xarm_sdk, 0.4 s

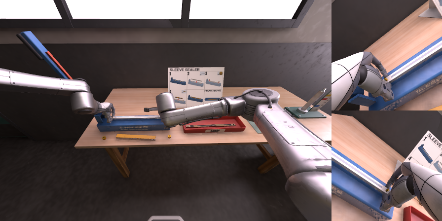R 634 21 76, 5 0 -100, 100 3 5, 5, tips 17 36 122, 19 65 124, 7 48 68, -11 47 60. L 625 328 76, 4 0 -100, -100 -4 -4, 4, tips 17 -37 122, 20 -66 124, 7 -48 68, -11 -46 60. Base. Head 0 40. Camera 142 2 550, 76 0 -65, 0 -100 0
right.set_servo_cartesian([634.0, 20.7, 76.5, 177.1, 0.1, 91.6])
right.set_gripper_position(38)
right.move_thumb(17.3, 35.9, 121.9)
right.move_index(18.8, 65.0, 124.2)
right.move_middle(7.0, 48.4, 67.8)
right.move_ring(-10.8, 46.6, 60.3)
left.set_servo_cartesian([625.1, 327.7, 76.3, -177.5, -0.3, -87.9])
left.set_gripper_position(35)
left.move_thumb(17.4, -36.5, 122.0)
left.move_index(19.8, -65.6, 123.7)
left.move_middle(7.2, -48.3, 67.7)
left.move_ring(-10.9, -46.2, 60.3)
base.move(0.0, 0.0, 0.0)
head.move(0.0, 40.0)

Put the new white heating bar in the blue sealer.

right.set_servo_cartesian([633.8, 20.5, 76.7, 177.1, 0.1, 91.7])
right.set_gripper_position(80)
right.move_thumb(16.3, 30.8, 121.7)
right.move_index(18.0, 71.0, 123.4)
right.move_middle(7.0, 48.4, 68.8)
right.move_ring(-10.8, 45.6, 61.3)
left.set_servo_cartesian([624.8, 327.7, 76.6, -177.5, -0.3, -88.0])
left.set_gripper_position(79)
left.move_thumb(16.4, -30.6, 121.7)
left.move_index(20.0, -71.8, 123.8)
left.move_middle(7.2, -48.3, 68.7)
left.move_ring(-10.8, -45.4, 61.0)
